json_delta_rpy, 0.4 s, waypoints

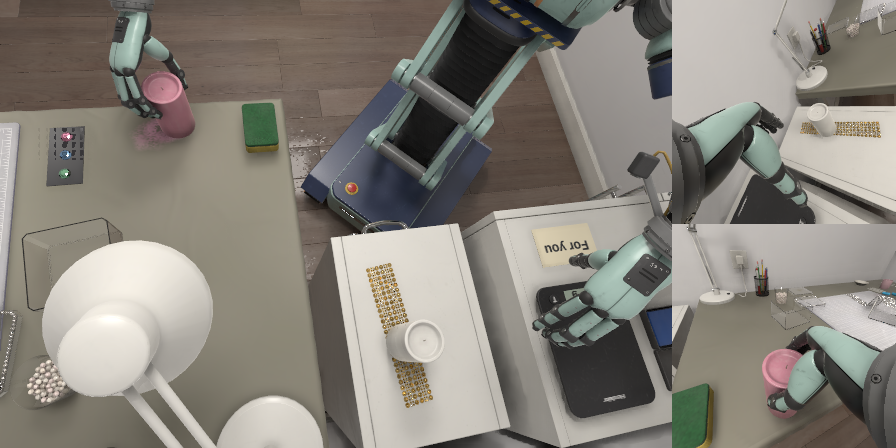R 625 -382 90, -4 50 -87, 100 9 0, 58, tips 16 12 124, 22 84 125, 4 86 125, -12 82 122. L 555 315 215, 0 0 -100, -100 0 0, 96, tips 15 12 123, 21 -106 124, 4 -106 125, -13 -107 122. Camera 849 45 718, -33 -7 -94, -58 80 14

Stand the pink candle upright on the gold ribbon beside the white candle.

{"right": {"position": {"x": -0.2, "y": 0.5, "z": 26.8}, "grip": 0.45, "thumb": {"thumb_x": 0.9, "thumb_y": 30.9, "thumb_z": -6.5}, "index": {"index_x": -1.1, "index_y": -19.9, "index_z": -2.5}, "middle": {"middle_x": 0.3, "middle_y": -12.8, "middle_z": -1.8}, "ring": {"ring_x": 0.7, "ring_y": -6.1, "ring_z": -0.4}}, "left": {"rotation": {"roll": -0.1, "pitch": -0.1, "yaw": 0.0}}}
